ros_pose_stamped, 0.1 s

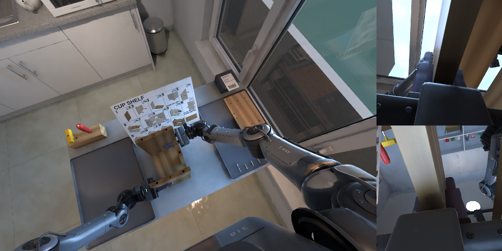R 425 16 143, 0 100 0, -100 0 1, 20. L 248 59 147, 0 -100 1, 100 0 0, 20. Base. Camera 208 -21 960, 30 -13 -94, -40 -92 0
right_pose: {position: {x: 0.4250, y: 0.0158, z: 0.1432}, orientation: {x: -0.497, y: 0.502, z: 0.501, w: 0.500}}
right_gripper: {position: 0.0202}
left_pose: {position: {x: 0.2481, y: 0.0593, z: 0.1470}, orientation: {x: 0.497, y: 0.497, z: -0.505, w: 0.501}}
left_gripper: {position: 0.0203}
base: {forward: 0.0000, left: 0.0000, turn_left: 0.000}

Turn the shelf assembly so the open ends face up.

right_pose: {position: {x: 0.4254, y: 0.0167, z: 0.1412}, orientation: {x: -0.497, y: 0.504, z: 0.502, w: 0.496}}
right_gripper: {position: 0.0000}
left_pose: {position: {x: 0.2481, y: 0.0593, z: 0.1440}, orientation: {x: 0.497, y: 0.497, z: -0.504, w: 0.501}}
left_gripper: {position: 0.0000}
base: {forward: -0.0001, left: 0.0000, turn_left: 0.000}
